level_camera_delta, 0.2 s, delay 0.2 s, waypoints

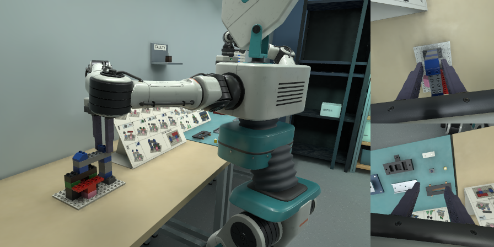R 220 145 1336, 0 100 0, -76 0 -65, 57. L -267 304 799, -1 100 0, 85 1 -53, 43. Base. Camera 438, 1 25 97, 100 -4 0

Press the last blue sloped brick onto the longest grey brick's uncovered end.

R501500500500500500500 L500470500500499499513 B500500500
